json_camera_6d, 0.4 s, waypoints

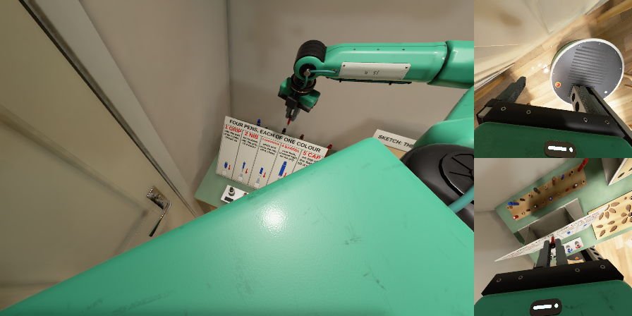R 187 -146 670, 2 47 88, 77 56 -32, 11. L -295 588 782, 0 49 87, 90 -38 22, 110. Base. Head -26 60. Camera 1676, 0 -50 -87
{"right": {"position": [0.187, -0.146, 0.670], "rotation": [0.643, -0.683, 0.347, 0.765, 0.561, -0.316], "gripper": 0.011}, "left": {"position": [-0.295, 0.588, 0.782], "rotation": [-0.435, -0.783, 0.445, 0.901, -0.377, 0.216], "gripper": 0.110}, "base": [0.000, 0.000, 0.000], "head": [-0.450, 1.050]}

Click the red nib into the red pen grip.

{"right": {"position": [0.178, 0.019, 0.659], "rotation": [0.929, -0.338, 0.151, 0.368, 0.807, -0.462], "gripper": 0.000}, "left": {"position": [-0.295, 0.587, 0.782], "rotation": [-0.435, -0.783, 0.446, 0.901, -0.378, 0.215], "gripper": 0.110}, "base": [0.000, 0.000, 0.000], "head": [-0.450, 1.050]}
